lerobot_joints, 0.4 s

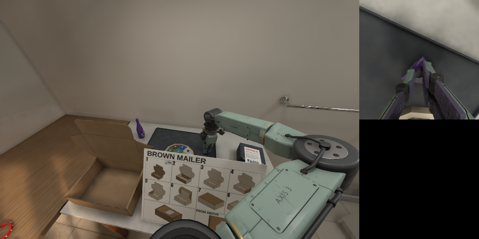R joints 60 105 -105 102 -78 72 110, 724 -102 774, 0 0 -100, -95 -31 0, 12. Torso joints 617. Base. Camera 241 9 1360, 79 8 -61, 11 -99 0
{"j1.pos": 60.2, "j2.pos": 105.2, "j3.pos": -105.1, "j4.pos": 101.9, "j5.pos": -77.7, "j6.pos": 72.5, "j7.pos": 109.6, "grip.pos": 10, "t1.pos": 616.8, "forward.pos": 0.0, "left.pos": 0.0, "turn_left.pos": 0.0}

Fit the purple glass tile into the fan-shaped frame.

{"j1.pos": 60.5, "j2.pos": 105.7, "j3.pos": -104.2, "j4.pos": 102.1, "j5.pos": -77.1, "j6.pos": 73.2, "j7.pos": 106.1, "grip.pos": 8, "t1.pos": 616.6, "forward.pos": -0.2, "left.pos": 0.0, "turn_left.pos": 0.0}
